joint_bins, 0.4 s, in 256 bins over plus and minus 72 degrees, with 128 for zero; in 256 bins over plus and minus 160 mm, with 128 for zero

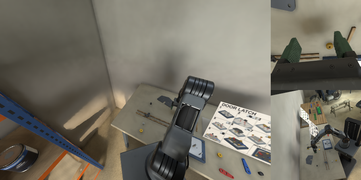R joints 45 41 99 0 40 -9, 394 -337 933, 0 0 -100, -59 -81 0, 77. Torso joints 582. Base. Camera 20 145 1615, 71 -19 -68, -26 -97 0

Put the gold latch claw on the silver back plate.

139 148 92 128 143 131 208 128 128 128 128
